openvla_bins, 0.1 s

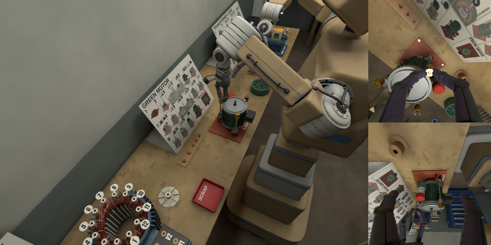R 314 -214 1048, -23 90 36, 82 38 -42, 126, tips 0 -75 146, 0 74 147. L 174 -116 994, 9 64 76, -32 -70 63, 9, tips 0 13 146, 0 -12 146. Base. Camera 862, -9 -65 -76

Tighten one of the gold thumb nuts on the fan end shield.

128 128 128 128 128 128 254 128 128 128 128 128 128 128 128 128 128 130 130 0 128 125 127 128 132 127 128 128 128
